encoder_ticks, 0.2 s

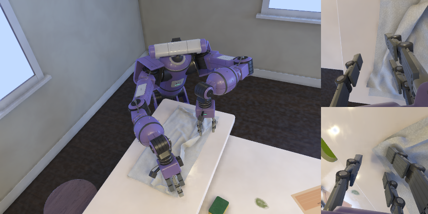R joints 114 55 -59 37 -94 83 97, 843 -296 32, 33 15 -93, -94 3 -33, 50. L joints 133 45 -78 84 -76 98 40, 599 -35 76, 6 5 -100, -48 -87 -8, 51. Torso joints 414. Camera 1471 -482 1111, -73 18 -66, 32 94 -10
3345,2673,1378,2468,983,2997,3156,50,3565,2557,1159,3004,1186,3161,2507,51,414

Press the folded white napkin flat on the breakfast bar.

3343,2673,1379,2467,984,2996,3155,50,3545,2643,1163,3083,1196,3155,2576,51,414
